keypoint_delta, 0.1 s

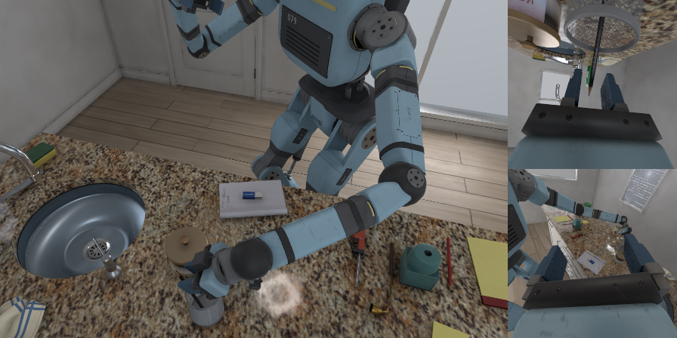R -139 351 1052, 60 7 -80, -72 -38 -58, 94. L -131 681 374, -74 66 14, -18 0 -98, 33. Camera 834, 0 69 72, 100 0 0

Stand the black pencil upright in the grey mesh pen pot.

R500500500 L512470497
